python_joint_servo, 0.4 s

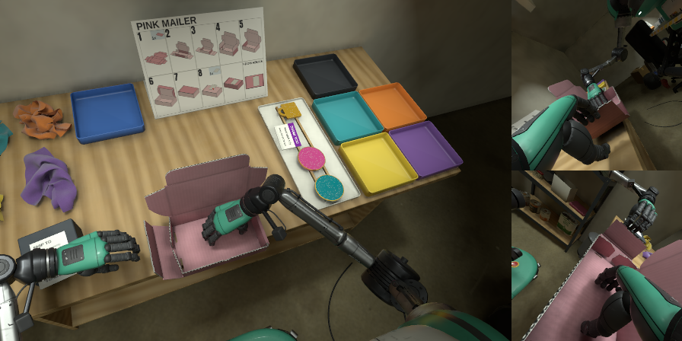R joints 38 24 -41 91 68 -77 -53, 454 -30 817, 1 1 -100, -1 100 1, 72, tips 15 3 125, 21 90 125, 4 91 125, -12 91 122, -28 93 108. L joints 21 35 -1 83 105 -96 -82, 443 226 894, 0 -54 -84, 0 84 -54, 48, tips 15 -14 124, 21 -77 125, 4 -78 125, -13 -79 122, -27 -79 109. Torso joints 273. Base. Camera 182 103 1654, 45 -29 -84, -35 -93 13
right.servo_j([0.655, 0.425, -0.717, 1.592, 1.188, -1.349, -0.925])
right.gripper.move(0.072)
right.move_thumb(0.015, 0.003, 0.125)
right.move_index(0.021, 0.090, 0.125)
right.move_middle(0.004, 0.091, 0.125)
right.move_ring(-0.012, 0.091, 0.122)
right.move_little(-0.028, 0.093, 0.108)
left.servo_j([0.372, 0.603, -0.020, 1.454, 1.824, -1.673, -1.427])
left.gripper.move(0.048)
left.move_thumb(0.015, -0.014, 0.124)
left.move_index(0.021, -0.077, 0.125)
left.move_middle(0.004, -0.078, 0.125)
left.move_ring(-0.013, -0.079, 0.122)
left.move_little(-0.027, -0.079, 0.109)
torso.move(0.273)
base.move(0.000, 0.000, 0.000)

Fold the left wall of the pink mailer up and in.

right.servo_j([0.645, 0.422, -0.717, 1.576, 1.192, -1.337, -0.940])
right.gripper.move(0.070)
right.move_thumb(0.017, 0.006, 0.125)
right.move_index(0.021, 0.091, 0.125)
right.move_middle(0.003, 0.093, 0.126)
right.move_little(-0.028, 0.092, 0.108)
left.servo_j([0.373, 0.611, -0.087, 1.516, 1.712, -1.618, -1.390])
left.gripper.move(0.038)
left.move_thumb(0.015, -0.023, 0.124)
left.move_index(0.021, -0.072, 0.125)
left.move_middle(0.004, -0.075, 0.125)
left.move_ring(-0.013, -0.076, 0.122)
left.move_little(-0.027, -0.078, 0.109)
